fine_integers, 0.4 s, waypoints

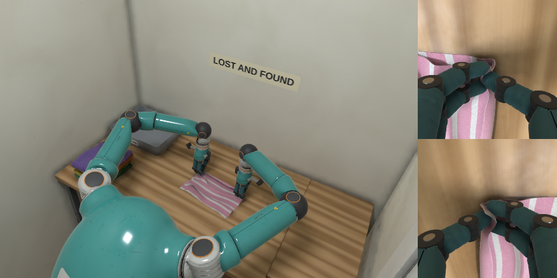R 553 -117 823, 0 0 -100, -100 2 0, 0, tips 0 -4 142, 12 7 144, -12 7 144. L 561 106 825, 0 0 -100, 100 -2 0, 0, tips 0 4 142, 12 -7 144, -12 -7 144. Base. Camera -332 -502 1885, 65 42 -63, 57 -82 4
55258,-11740,82333,21995,-22405,-9,0,0,-431,14174,1151,736,14399,-1152,715,14400,56105,10551,82472,22410,22003,21,0,0,371,14151,1152,-651,14405,-1151,-714,14418,0,0,0

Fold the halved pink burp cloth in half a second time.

55116,-11751,83331,21993,-22404,-9,0,0,1639,12869,1151,-934,13579,-1152,-1185,13500,56039,10478,83270,22410,22008,23,0,0,-1739,12838,1151,1146,13505,-1151,997,13591,2,-5,-1
